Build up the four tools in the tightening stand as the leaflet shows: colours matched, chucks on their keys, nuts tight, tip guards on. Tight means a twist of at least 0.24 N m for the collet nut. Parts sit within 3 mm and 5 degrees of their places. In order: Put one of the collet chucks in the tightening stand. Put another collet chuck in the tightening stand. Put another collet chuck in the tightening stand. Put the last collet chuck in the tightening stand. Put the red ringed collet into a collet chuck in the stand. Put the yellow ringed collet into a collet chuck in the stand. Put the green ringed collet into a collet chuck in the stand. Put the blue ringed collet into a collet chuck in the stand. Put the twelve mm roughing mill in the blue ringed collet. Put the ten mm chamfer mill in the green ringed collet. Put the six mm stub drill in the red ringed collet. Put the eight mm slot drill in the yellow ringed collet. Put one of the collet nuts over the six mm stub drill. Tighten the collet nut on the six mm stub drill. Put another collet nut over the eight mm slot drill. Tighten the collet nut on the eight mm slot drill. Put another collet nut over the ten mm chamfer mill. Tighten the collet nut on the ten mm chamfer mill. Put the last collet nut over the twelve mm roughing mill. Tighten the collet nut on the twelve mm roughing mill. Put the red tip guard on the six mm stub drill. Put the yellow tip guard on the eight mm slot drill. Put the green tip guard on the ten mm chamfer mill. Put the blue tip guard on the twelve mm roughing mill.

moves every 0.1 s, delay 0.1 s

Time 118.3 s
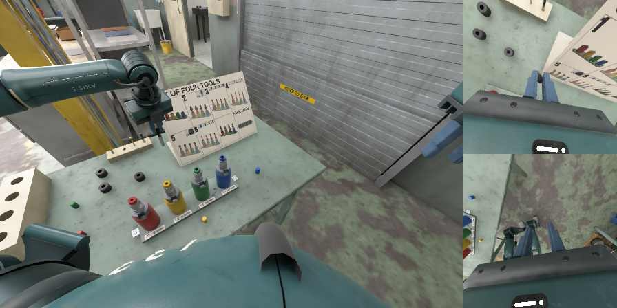C546 R598557303500600499595500469031e632526241 L442584357479595522572500569011e393529303 E512546

L550485482
L551485482
L550484481
L549484481
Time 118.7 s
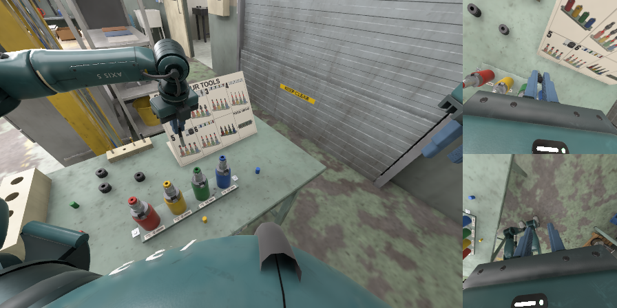C546 R598557303500600499595500469031e632526241 L463577350479595522572500569011e407525312 E512546

L547485482
L544486483e537486513
L539491485e533488509
L531498487
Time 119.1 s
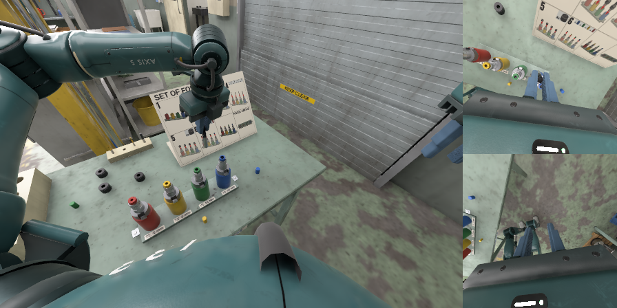C546 R598558303500600500595500469031e632526241 L485571341479595522572500569011e422520318 E512546

L520507491
L512511496
L505512498
L502508500
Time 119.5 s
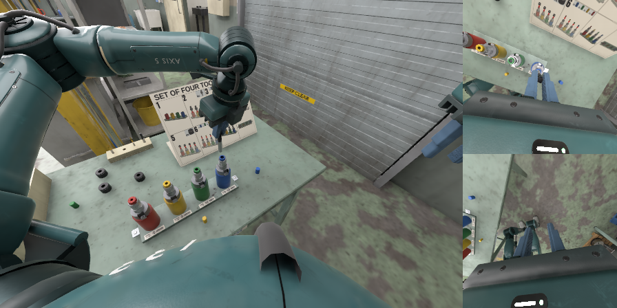C546 R598557303500600499595500469031e632526241 L491575339479595522572500569011e428521320 E512546

L500503500
hold
hold
L500500500
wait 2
L500501501
L500503502499500499500
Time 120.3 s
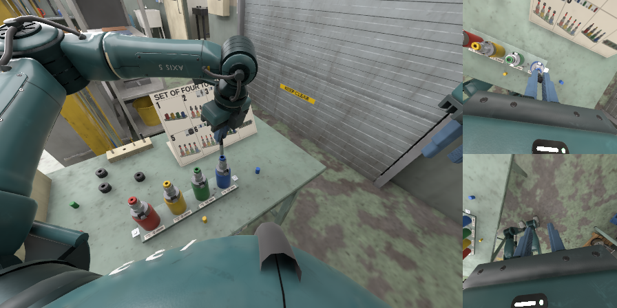C546 R598557303500600499595500469031e632526241 L491575339479595522572500569011e428521320 E512546

L500504502
L500505501
L501505500
L501505500
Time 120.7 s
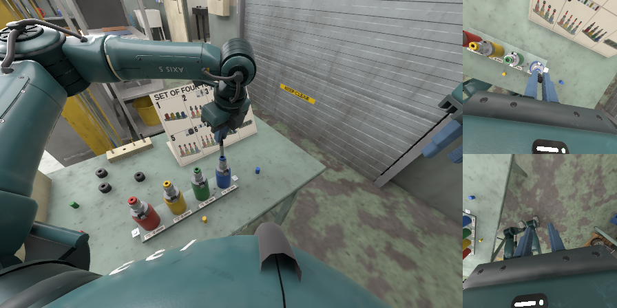C546 R598557303500600499595500469031e632526241 L491577339480596521572500569011e428523320 E512546

L500505500
L499504501
L499503501
L500504500
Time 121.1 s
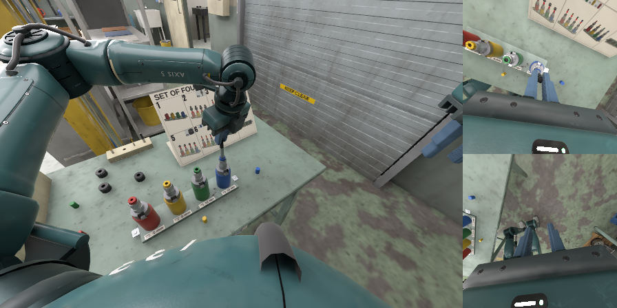C546 R598557303500600499595500469031e632526241 L491579340480596521573500569011e428523320 E512546

L500505499
L500507500
L500506501
L500506500
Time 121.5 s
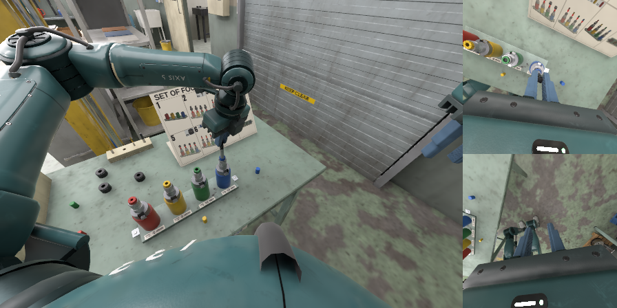C546 R598557303500600499595500469031e632526241 L491582339480596521573500569011e428525321 E512546

L500506500
L500506500
L500505500
L500505500
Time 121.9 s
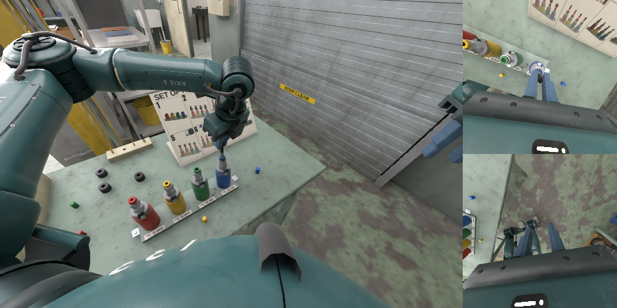C546 R598557303500600500595500469031e632526241 L491584339480596521572500569011e428526321 E512546

L500506501
L500506501
L500505501
L500505501
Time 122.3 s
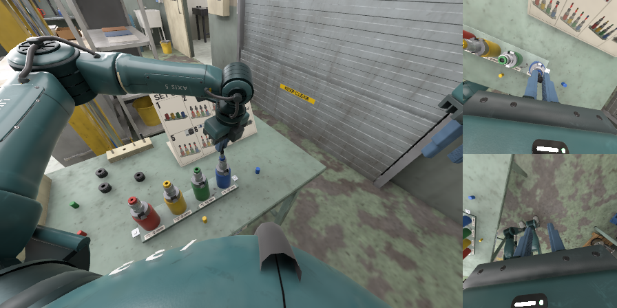C546 R598557303500600500595500469031e632526241 L491587339480596520573500569011e428527321 E512546

L500504501
hold
hold
L500500500
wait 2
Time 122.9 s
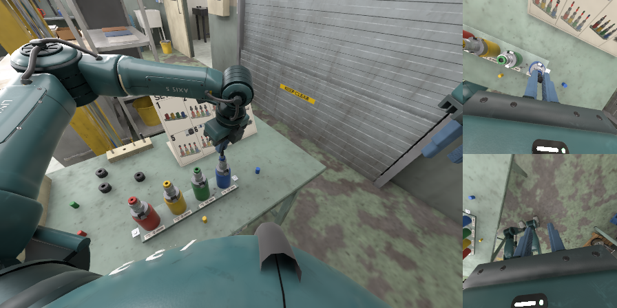C546 R598557303500600499595500469031e632526241 L491587339480596521573500569011e428527321 E512546

hold
L500500501500500500514
L500500501500500500511
hold
hold
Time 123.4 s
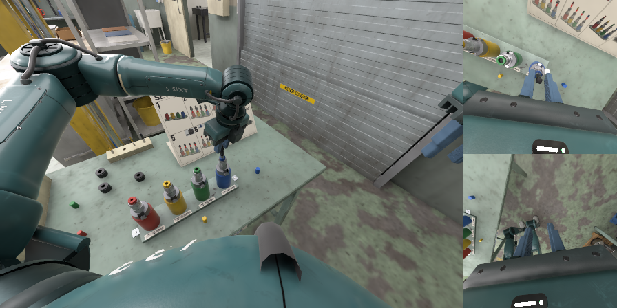C546 R598557303500600499595500469031e632526241 L491587340480596521572500569022e428527321 E512546

hold
hold
L500493500
L498484500500500500504
L489477499500501500500
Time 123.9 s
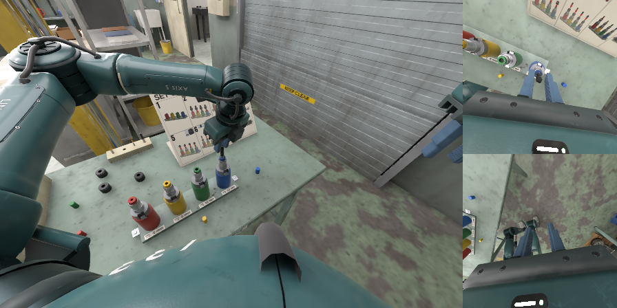C546 R598557303500600499595500469031e632526241 L491584340480596521572500569026e428526321 E512546

L478477498500503500500
L464488497500504500500
L452503496500504500500
L446512495500504500500
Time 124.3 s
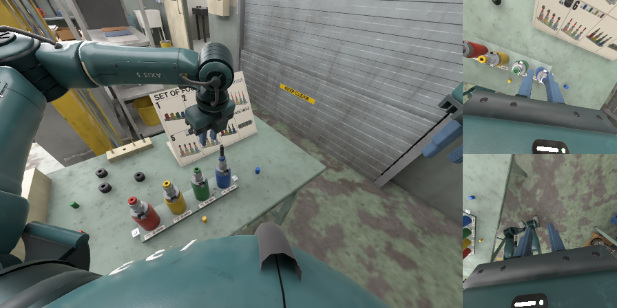C546 R598557303500600500595500469031e632526241 L474580338482596522576499564026e413525316 E512546

L445516495500504501500
L446516496500504501500
L446515498500504501500
L446514504500504500500
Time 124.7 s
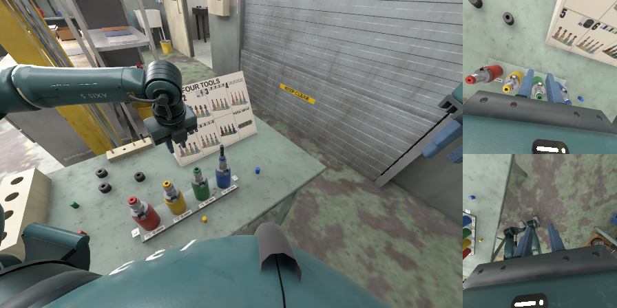C546 R598557303500600499595500469031e632526241 L453586337482596524580500560026e391531302 E512546

L448515511500504500500e467510463
L451516518500504501500e474508468
L454517525500504501500e481508475
L456518531500504500500
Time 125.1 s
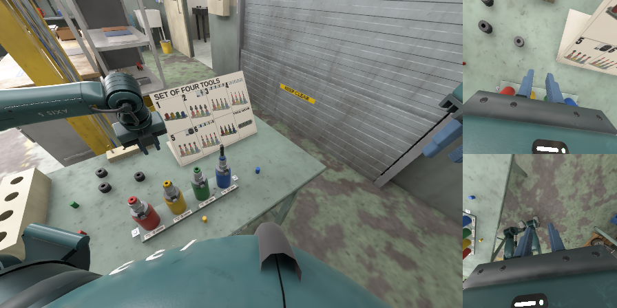C546 R598558303500600500595500469031e632527241 L429594346484596524584500554026e380536288 E512546

L459519535500505500500
L463518539500505500500
L466517543500504500500
L470516545501504501500
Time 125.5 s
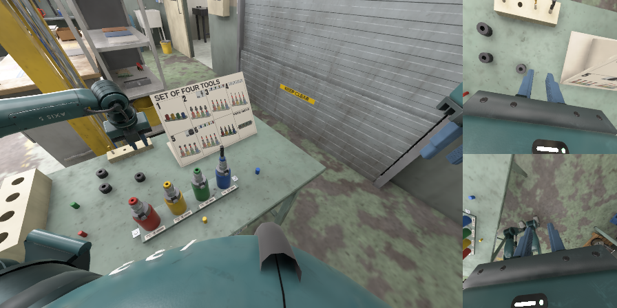C546 R598558303500600500595500469031e632526240 L415601360486596525587500549026e379538287 E512546

L473515546501504501500
L476513548501504500500
L479511548501504500500
L483511542501504500500e522503527
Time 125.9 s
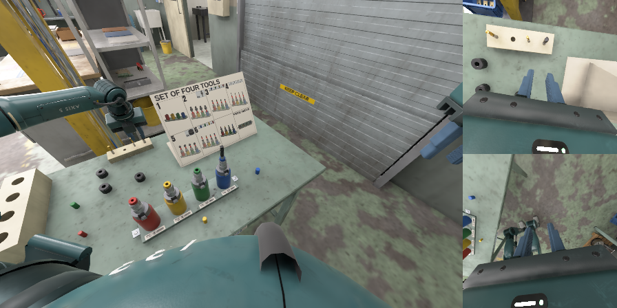C546 R598558303500600500595500469031e632526240 L404607380487596526590500544026e386540297 E512546

L486510535501503500500
L489506527501502500500
L493505520500502500500
L496503514
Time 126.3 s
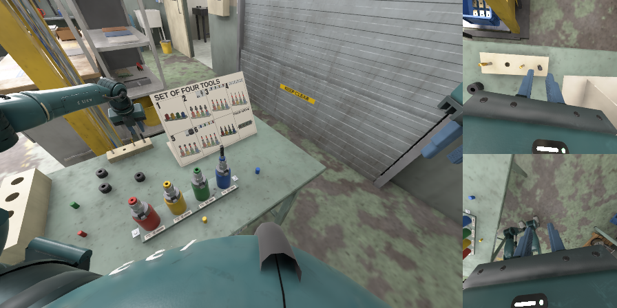C546 R598557303500600500595500469031e632526240 L398610392488596526591500541026e394542305 E512546

L498502509
L500501504
hold
hold
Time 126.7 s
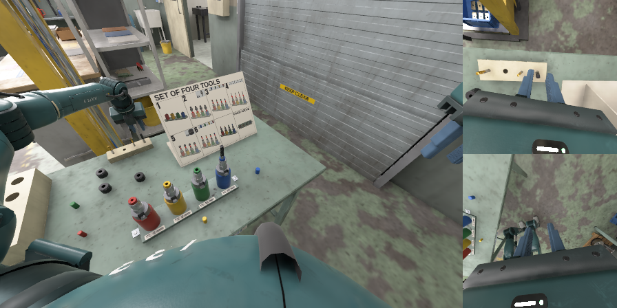C546 R598558303500600500595500469031e632526240 L397611394488596527592500540026e396542306 E512546

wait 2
L499507500
L499513499
L499517499
L499515500
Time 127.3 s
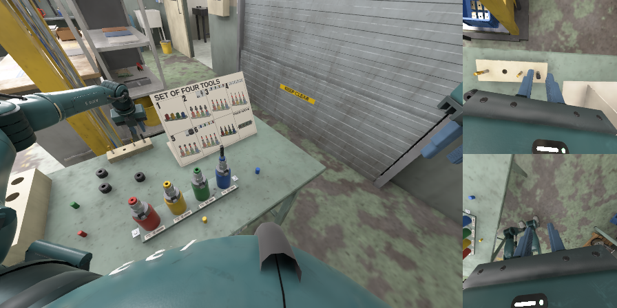C546 R598558303500600499595500469031e632526240 L397615394488596527592500540026e396544307 E512546

L500512500
L501508500
L500504500
hold
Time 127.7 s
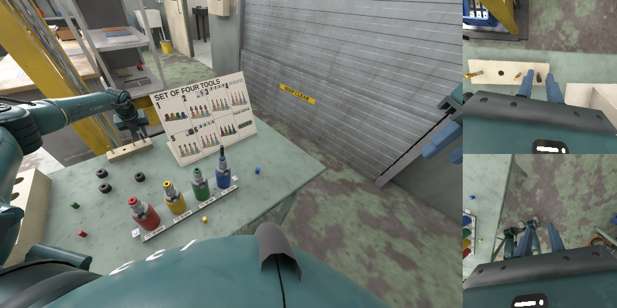C546 R598558303500600499595500469031e632526240 L397619394488596527592500540026e397546307 E512546

hold
L500500500501500500474
hold
hold
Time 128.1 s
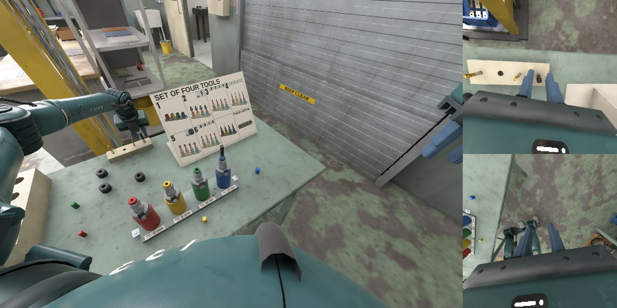C546 R598558303500600499595500469031e632526240 L397619394488595528592500540016e397546307 E512546

hold
hold
hold
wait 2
L500492500
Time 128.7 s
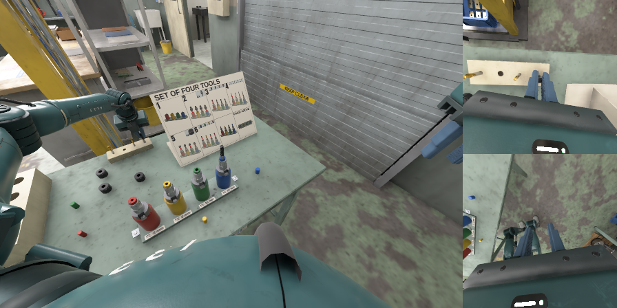C546 R598558303500600499595500469031e632526240 L397619394488595528592500540008e397546307 E512546

L500483499
L499475497
L500471493499498500500
L504471480499496500500
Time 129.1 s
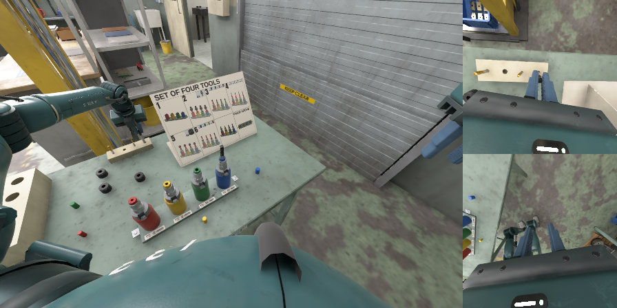C546 R598558303500600499595500469031e632526240 L397608391487595527591500542008e394542305 E512546

L507474466500495500500
L509479456500494500500
L511483451499494499500
L511485450499494499500
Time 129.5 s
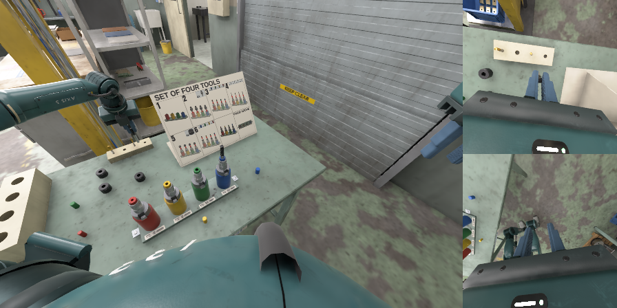C546 R598558303500600499595500469031e632526240 L401600372485595526587500549008e382538292 E512546

L511485449500493500500
L513484448499493500500
L517483449499494500500
L522482452499494500500
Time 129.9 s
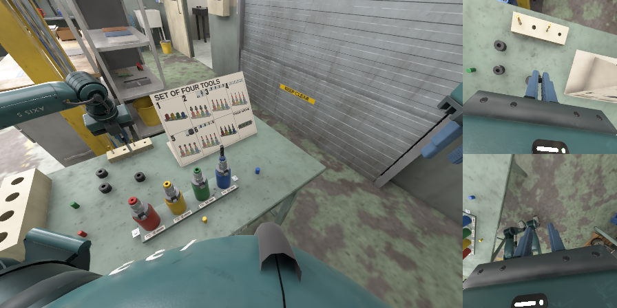C546 R598558303500600499595500469031e632526241 L408592351483595525582500557008e374538278 E512546

L527482456499493500500
L533482461499493499500
L538483466499494499500
L542483473499494500500e509490520
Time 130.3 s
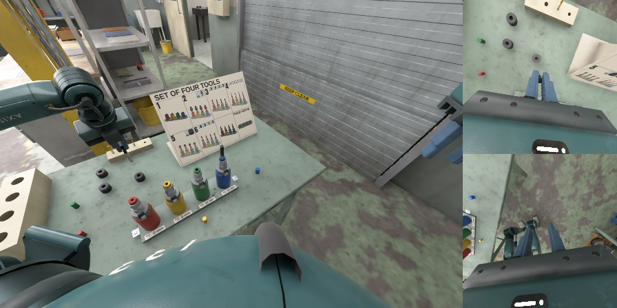C546 R598558303500600499595500469031e632526241 L420585336481595523577499564008e373537276 E512546

L545484480499493500500e516485531
L548485486499493500500
L550485489499494500500
L552486492500494500500
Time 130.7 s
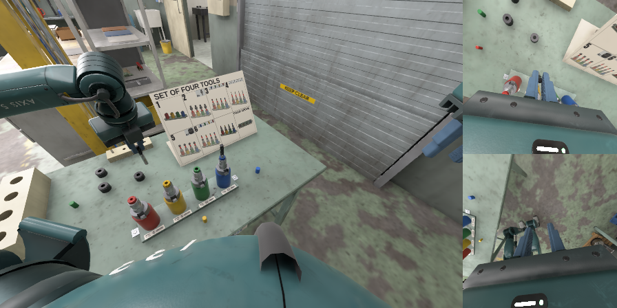C546 R598557303500600499595500469031e632526241 L443577329478595521570500572008e382529291 E512546

L552487494500494499500
L550487496500494499500
L546488498500494500500
L539493498500495500500e538486524
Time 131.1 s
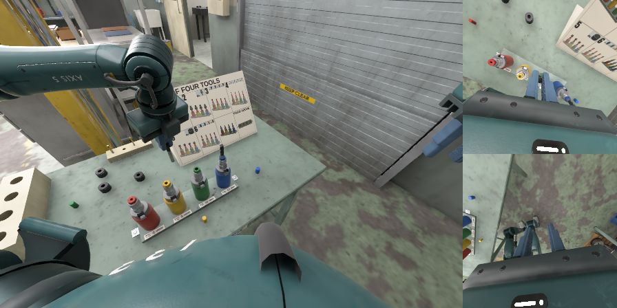C546 R598557303500600499595500469031e632526241 L461572328477595519564500577008e400522307 E512546

L532500497500496499500e530490517
L522507498500497499500
L513512499
L505512500500499500500
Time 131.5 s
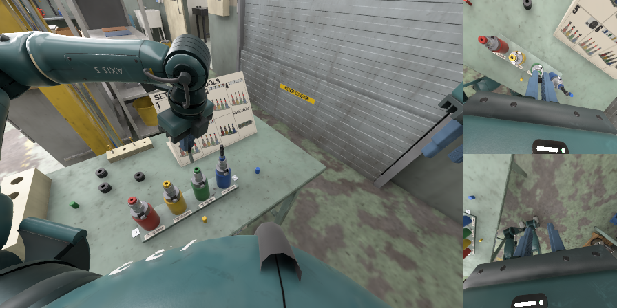C546 R598557303500600500595500469031e632526241 L471575327476595518560500580008e410521313 E512546

L501508500
L500504500
hold
hold
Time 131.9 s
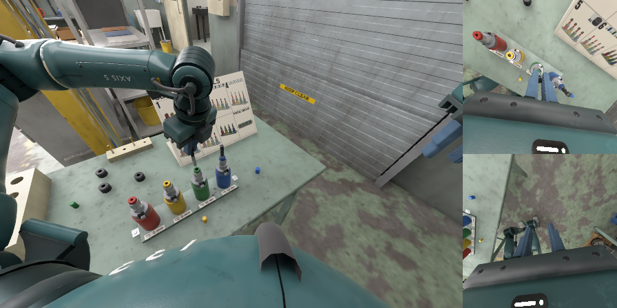C546 R598557303500600499595500469031e632526241 L472577327476595518559500580008e410522314 E512546

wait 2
L500501500
L501503499
L502505499
L502505500
L501505500
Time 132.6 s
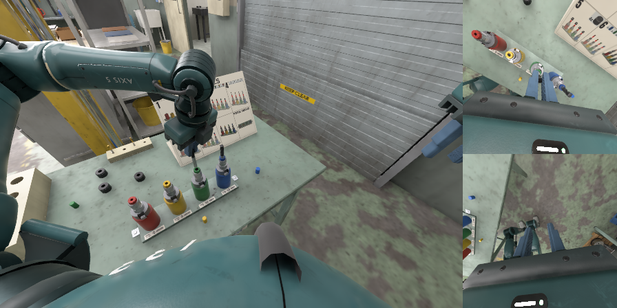C546 R598557303500600500595500469031e632526241 L472579327476595518559500580008e411523314 E512546

L500506499
L500505500
L500504501
L500503501
